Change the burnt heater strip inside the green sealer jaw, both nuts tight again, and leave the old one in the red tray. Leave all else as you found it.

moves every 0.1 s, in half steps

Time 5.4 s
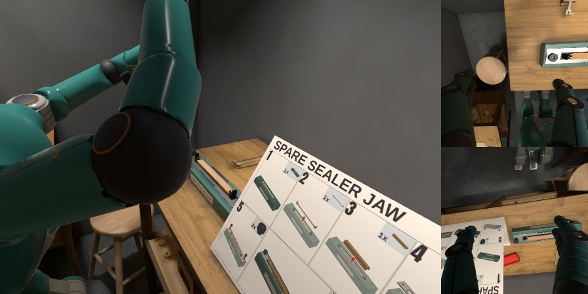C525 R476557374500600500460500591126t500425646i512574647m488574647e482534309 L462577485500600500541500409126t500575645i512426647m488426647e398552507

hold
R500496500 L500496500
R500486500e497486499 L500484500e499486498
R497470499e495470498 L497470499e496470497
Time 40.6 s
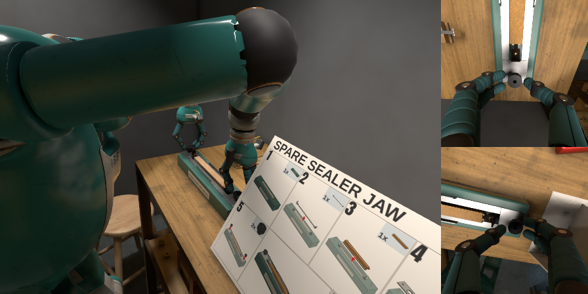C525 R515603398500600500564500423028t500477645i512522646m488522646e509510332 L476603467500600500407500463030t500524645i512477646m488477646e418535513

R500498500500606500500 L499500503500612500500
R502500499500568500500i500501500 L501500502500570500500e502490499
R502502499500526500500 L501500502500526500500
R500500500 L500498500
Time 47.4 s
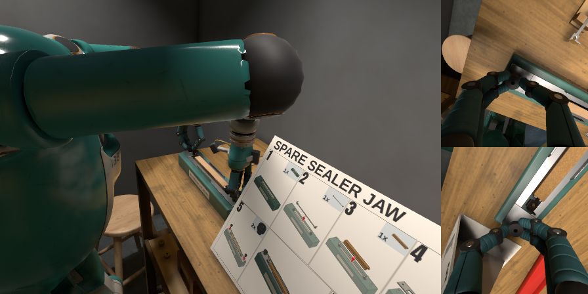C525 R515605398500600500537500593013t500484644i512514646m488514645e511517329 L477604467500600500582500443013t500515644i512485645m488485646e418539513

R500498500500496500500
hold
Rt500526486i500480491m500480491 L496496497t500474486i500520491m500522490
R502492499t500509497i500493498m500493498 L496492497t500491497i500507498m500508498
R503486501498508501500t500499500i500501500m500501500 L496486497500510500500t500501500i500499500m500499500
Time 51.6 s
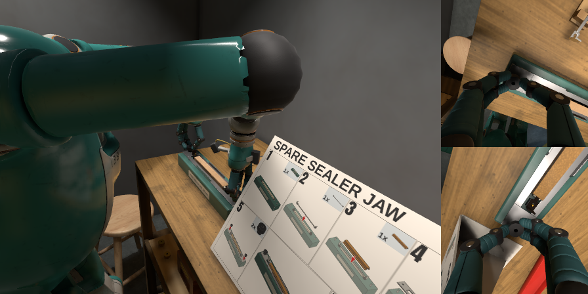C525 R515605398500600500539500592013t500485644i512516645m488514645e511517329 L477604467500600500581500441013t500516643i512487645m488485645e418539512

hold
hold
R500492500500500500500t500526486i500480491m500481491 L498492496t500477488i500519491m500520491
R500486500500508500500t500509497i500493498m500493498 L498486496499510498500t500492497i500507498m500507498
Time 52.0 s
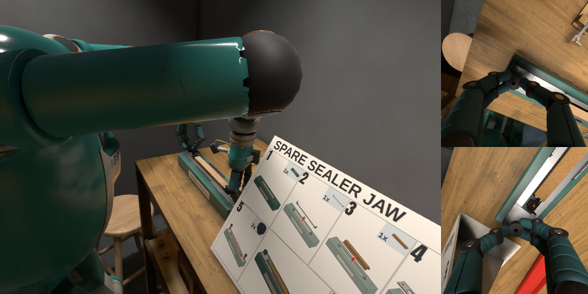C525 R515605398500600500537500593013t500485644i512516645m488515645e511517329 L477604467499600500583501444013t500516643i512487645m488485645e418539512

R500486500500548500500t500499500i500501500m500501500 L498486496499552498500t500501500i500499500m500499500
R498486501500590500500t500498500i500502500m500502500e496482506 L499488498500596500500t500502500i500498500m500498500
R496490502500612500500t500498499i500503499m500503499e495480509 L499492498500616500500t500502499i500497499m500497499
R496500502500616500500t500498499i500503499m500503499e495486509 L497500499500620500500t500503499i500498499m500498499
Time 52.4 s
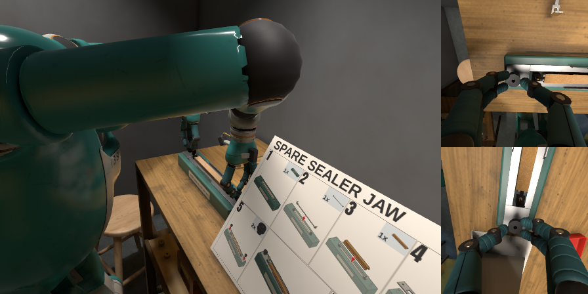C525 R515602398501600500574499568019t500481645i512518646m488517646e510513330 L477602466500600500547500412017t500518644i512484646m488482646e418537513

R498506501500616500500i500503500 L498504501501620502500t500501500
R500502500500616500500m500502500e497488508 L498502501500620500500i500498500m500498500
R500500500501614502500t500498501i500502501m500502501 L497502499498620501500t500501501i500496500m500498500
R501498502500614500500t500497501i500502501m500503501 L498498501500620500500t500503502i500495501m500497501
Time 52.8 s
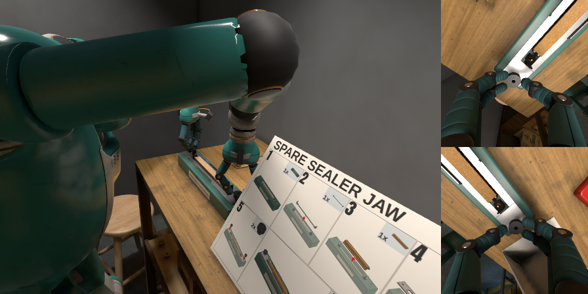C525 R515603398500600500597500477024t500479644i512521646m488520645e510511331 L476603466500600500451500413022t500520644i512481646m488480646e418536513

R501500502500616500500t500497501i500502501m500503501e496484511 L499498503500620500500
R501500502500616500500 L499500503500620500500t500503501m500498501
R501500502500616500500t500498500i500501500 L499502503500620500500t500502500
R500498500500606500500i500501500e494482510 L499500503500612500500t500502500i500499500m500499500
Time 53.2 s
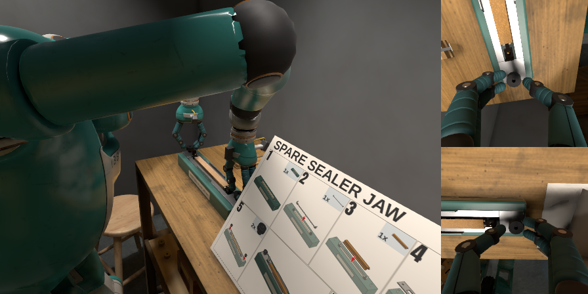C525 R515603398500600500546500411029t500476645i512522647m488523646e509509333 L476603467500600500401500484028t500523645i512478646m488478646e418536513

R500498500499566498500 L501500502500570500500
R500498500499524498500 L500498500500526500500
R500502500500504500500
hold
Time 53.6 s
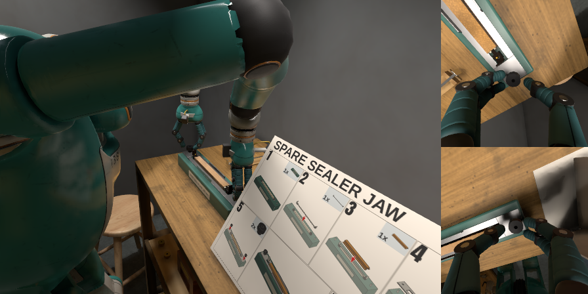C525 R515603398500600500518500402030t500475645i512523646m488523646e508507334 L476603467500600500401500516030t500524645i512477646m488477646e418535513

Rt500503500i500496500m500497500 L500500500t500497500i500504500m500504500
R500506500t500510500i500490500m500490500 L500506500t500493500i500507500m500507500
R500510500t500508498i500493498m500494499 L500510500t500491497i500507498m500507498
R500510500t500501500i500498500m500499500 L500508500t500498500i500502500m500502500
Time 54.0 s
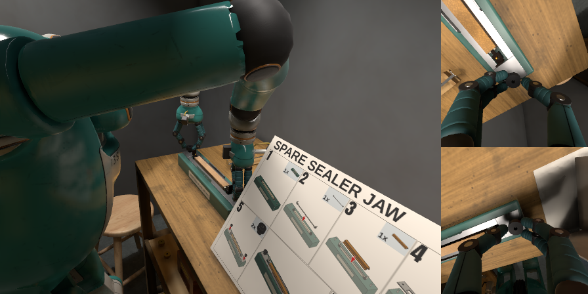C525 R515604398500600500518500402018t500482645i512518647m488517646e509507335 L476604467500600500401500515020t500519645i512482646m488482646e418536513

R500504500t500502500i500497499m500499500 Li500504500m500504500
Rt500516494i500486496m500488496 Lt500491497i500507498m500507498
R500500500500492500500t500529486i500476491m500477491 L500502500500492500500t500476489i500518493m500518493
R497500499500452500500t500525487i500479491m500481492 L500502500500450500500t500465479i500527486m500527486
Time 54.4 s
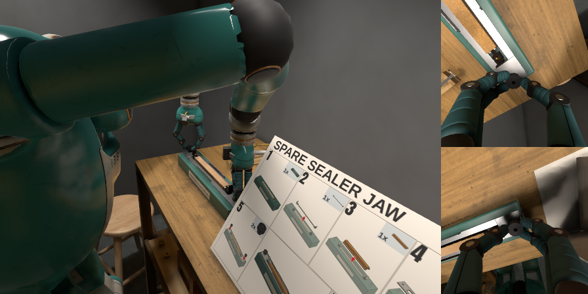C525 R515605398500600500520500402015t500484644i512516646m488515646e509508335 L476604467500600500401500513015t500517644i512484646m488485646e418536513

R497498499500410500500i500479491m500482492 L500500500500406500500t500467480i500526487e502498499
R499498498500390500500t500526487i500478491m500481492 L502498499500384500500i500526487
R499500498500384500500t500529484i500475489m500478490e504512489 L502498499502380499500
R499500498500384500500t500532481i500473487m500476488 L502498499502380499500m500525488
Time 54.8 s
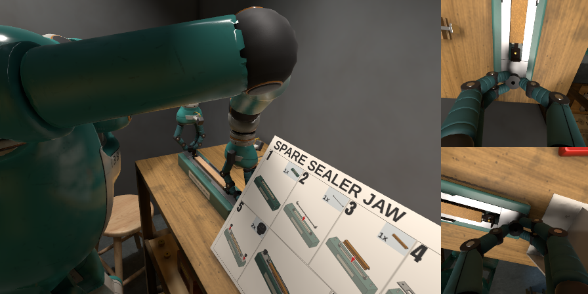C525 R515605398501600500582499442013t500484644i512516646m488514645e510511332 L476604466500600500421500439013t500515644i512485645m488486645e418537513

R499500498498386501500t500533480i500472486m500474487 L502498499500380500500
R499500498499384503500e503512492 L503498501500380500500
R500500500501384502500 L503498501500380500500
R500500500501386502500 L503498501500378500500
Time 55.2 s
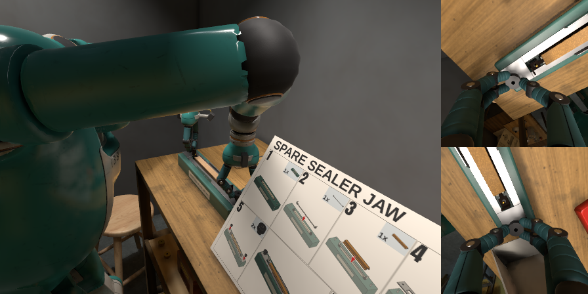C525 R515605398500600500597500524013t500485644i512516646m488514645e510514331 L476604466500600500497500400013t500515644i512485645m488486645e418538512

R500500500500386500500e502508495 L502500504500380500500
R500500500500384500500 L502500504500380500500
R500500500500392500500 L502500504500388500500
R500500500498432501500 L501500502502430499500
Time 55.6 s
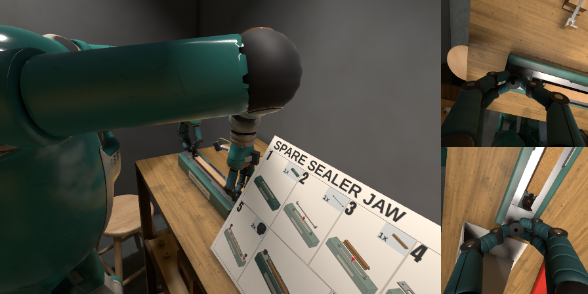C525 R515605397500600500547500588013t500485644i512516646m488514645e511516329 L477604466500600500575500434013t500515644i512485645m488486645e418540512

R498500501498474501500 L499500503502474499500
Rt500530482i500473487m500476488
Rt500525486i500477490m500480491
Rt500520490i500482493m500484494 L499498503t500475487i500520492m500520492
R498494501t500507497i500494498m500494498 L499492503t500491497i500507498m500507498
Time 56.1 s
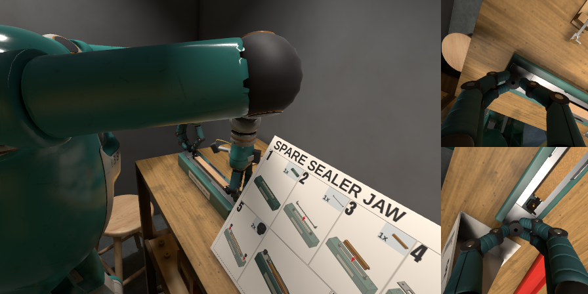C525 R515605397500600500537500593013t500485644i512516646m488514646e511517329 L477604466500600500582500443013t500515644i512485645m488485645e418541512

R498488501500508500500t500499500i500501500m500501500 L499488503500508500500t500501500i500499500m500499500
R496488502500548500500t500498500i500502500m500502500e497482504 L499488503500550500500t500502500i500498500m500498500e499484503
R496490502500592500500t500498500i500502500m500503500e496480506 L498490501499596498500t500502499i500497499m500497499e499482503
R498496501500612500500t500497499i500503499m500503499e496484506 L498494501500618500500t500502499i500497499m500497499e500488500
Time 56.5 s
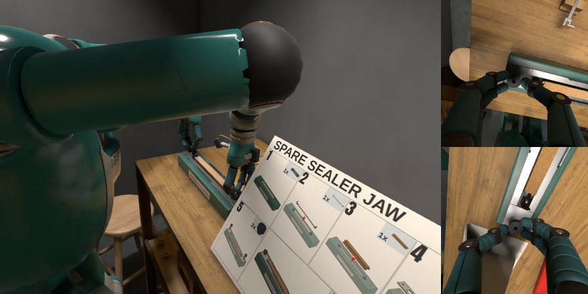C525 R515603398500600500566500575020t500481645i512518646m488518647e511514329 L477602467500600500557500418019t500519644i512483645m488482646e418538513

R500502500500614500500t500495500i500504500m500505499 L499500498501620502500i500497500
R500500500500616500500i500504500m500505500 L500502500500620500500
R500500500500616500500t500496501m500504500e497486508 L498502501498620501500t500502501i500498501m500498501
R501500502500614500500m500502501 L496500502500620500500t500503501i500497501m500497501
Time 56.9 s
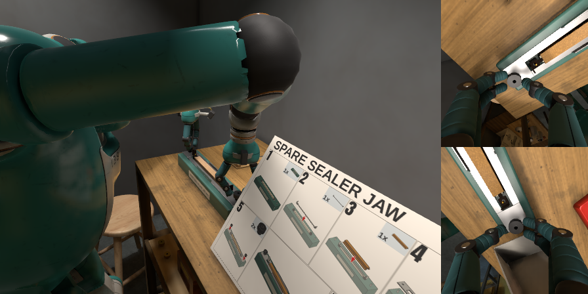C525 R515603398500600500600500498029t500477645i512522646m488523646e510512331 L476603467500600500472500404023t500521644i512480645m488480645e418537513

R501500502500614500500 L498500501500620500500
R500500500500616500500i500501500e495484509 L498500501500620500500t500502501
R501498502499616498500 L501498502500620500500t500502501i500498501m500498501
R501498502499616498500 L499498503500620500500
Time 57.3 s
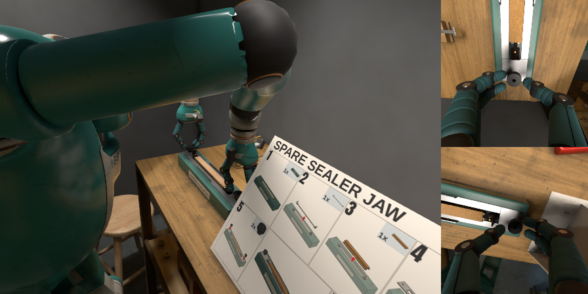C525 R515603398500600500564500423031t500476645i512523646m488524647e509509333 L476602467500600500407500462028t500523645i512478646m488478646e418536513

R500500500500608500500e494484510 L498500501500612500500
R500500500500566500500 L500500500500570500500
R500498500500524500500 L502500499500526500500
R500502500
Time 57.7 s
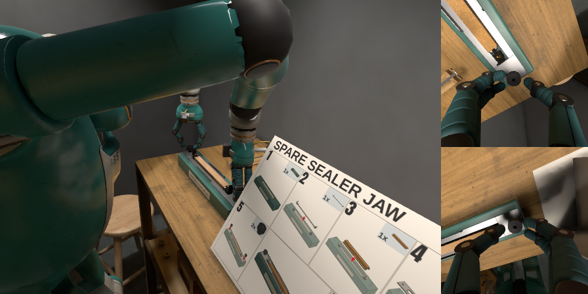C525 R515603398500600500518500402031t500476645i512523646m488524647e508506334 L476602467500600500401500515030t500524645i512477647m488477647e417536513

L500500500
Rt500503500i500496500m500496500 Lt500496500i500505500m500505500
R500506500t500508500i500493500m500492500 L500506500t500490500i500506500m500506500
R500510500t500509497i500493498m500493498 L500512500t500495500
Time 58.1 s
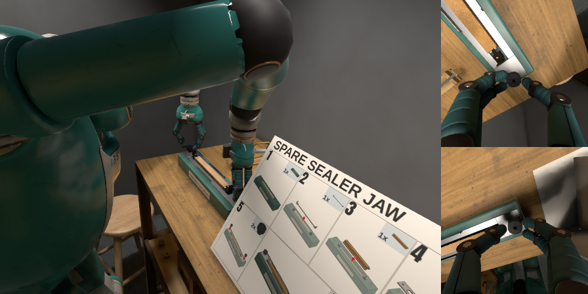C525 R515604398500600500518500402022t500480645i512519646m488520647e508507334 L476603467500600500401500515021t500519646i512481647m488481647e418536513

R500510500t500502500i500498500m500497500 L500510500t500495500i500506500m500506500
Rm500495500 Lt500499500i500503500m500503500
R499502498t500497501i500502501m500497501 Lt500485494i500511496m500511496
R500500500500492500500m500496501 L500502500500492500500t500471485i500521490m500520490
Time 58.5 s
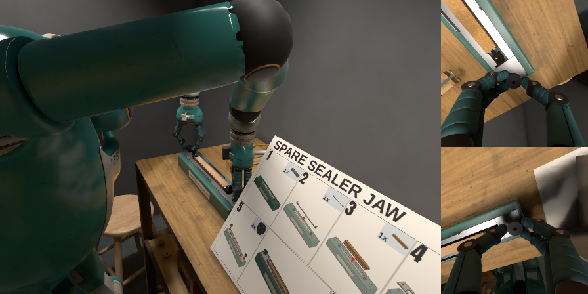C525 R515604398500600500518500402020t500480645i512519646m488516647e508507335 L476604467500600500401500515018t500518646i512483647m488484647e418536513

R500500500500452500500t500512496i500491497m500492497 L500502500500450500500t500463477i500528486m500527486e503496501
R500498500500410500500t500521491i500484494m500486493 L502500499500406500500i500527486
R500500500500390500500t500524489i500481493m500483492e505514491 L502498499500384500500i500527486m500526487
R501498502500384500500t500525487i500479491m500482491 L502498499500380500500
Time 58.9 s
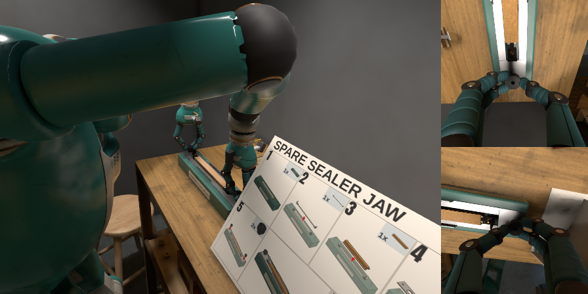C525 R515605398500600499575499434014t500484644i512518646m488513646e510510333 L476604467500600500414500449013t500515644i512485646m488485646e418537513

R501498502500384500500t500527485i500476490m500480490 L504498500500380500500
R501498502501386502500t500530483i500474488m500477488e503512492 L504498500500380500500
R501498502501384502500t500531481i500472487m500476487 L503498501502380499500
R501498502501384502500 L504498503502380499500
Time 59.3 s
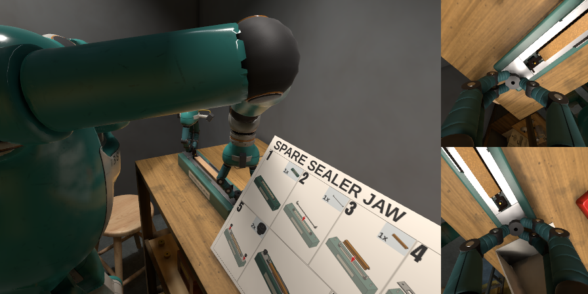C525 R515605397500600499599500514013t500485644i512517646m488513645e510513331 L476604466500600500486500401013t500515644i512485646m488485646e418538513

R499498503501384502500e502510495 L504498503500380500500
R499498503500386500500 L504498503500378500500
R499498503500384500500 L503498505500378500500
R497498504501392502500e503508496 L503498505500388500500
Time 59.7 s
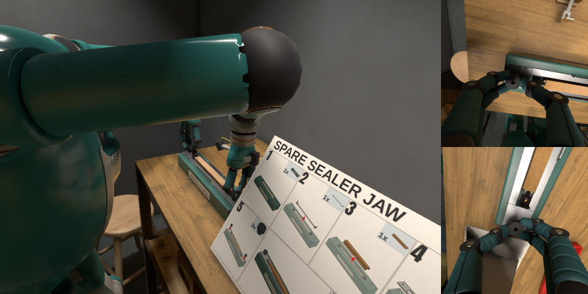C525 R515605397501600500555500583013t500485643i512517646m488513645e511516329 L477604466500600500568500427013t500515644i512485646m488485646e418540512

R497498504501432502500 L500498504502430499500
L500498504502474499500
R495498503500496500500
hold
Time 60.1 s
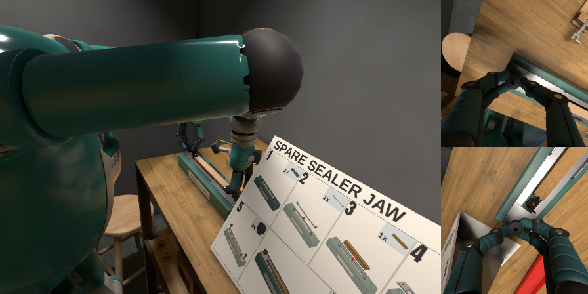C525 R516605397501600500537500593013t500485643i512517646m488513645e511516329 L477604466500600500582500443013t500515644i512485646m488485646e418541512

Rt500524487i500479491m500482491 Lt500473485i500521490m500520491
R495492503t500508497i500492498m500493498 L499492503t500490497i500508498m500507498
R495486503498508501500t500499500i500501500m500501500 L499486503500508500500t500501500i500499500m500499500
R495486503500548500500t500498500i500502500m500502500 L499486503499550498500t500502500i500498500m500498500
R495488504500592500500t500497499i500503499m500503499e496484506 L498490501499596498500t500502499i500497499m500497499e498482501
